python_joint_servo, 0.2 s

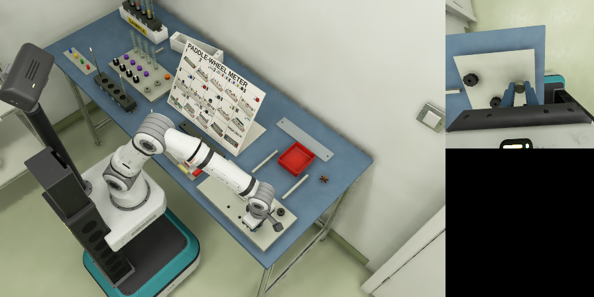R joints 66 24 95 0 61 -156, 275 -495 35, 0 -1 -100, -100 0 0, 20. Torso joints 352. Base. Camera -207 -819 1356, 39 40 -83, 72 -69 0
arm.servo_j([1.159, 0.415, 1.656, -0.003, 1.064, -2.726])
arm.gripper.move(0.020)
torso.move(0.352)
base.move(0.000, 0.000, 0.000)

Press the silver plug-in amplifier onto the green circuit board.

arm.servo_j([1.130, 0.319, 1.712, -0.003, 1.106, -2.697])
arm.gripper.move(0.011)
